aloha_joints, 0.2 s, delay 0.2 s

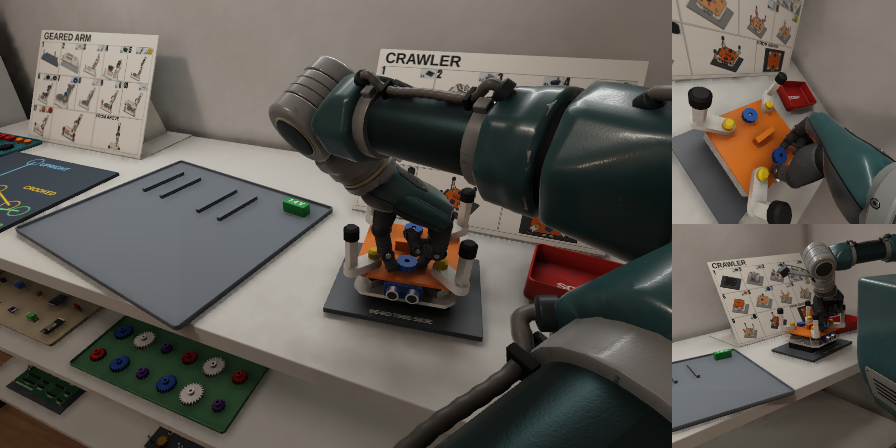R joints 108 23 -98 108 74 -104 119, 517 -23 80, 0 0 -100, 78 -62 0, 12, tips 15 27 125, 15 66 126, 7 44 74, -10 40 66, -21 39 59. Torso joints 554. Camera 171 -230 377, 62 59 -53, 68 -73 -1
[1.886, 0.410, -1.704, 1.892, 1.284, -1.813, 2.081, 0.13, 0.015, 0.027, 0.125, 0.015, 0.066, 0.126, 0.007, 0.044, 0.074, -0.010, 0.040, 0.066, -0.021, 0.039, 0.059, 0.554]

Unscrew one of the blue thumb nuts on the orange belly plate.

[1.897, 0.517, -1.710, 1.987, 1.207, -1.616, 1.780, 0.00, 0.016, 0.043, 0.120, 0.017, 0.051, 0.121, 0.007, 0.044, 0.071, -0.010, 0.040, 0.062, -0.020, 0.039, 0.056, 0.554]
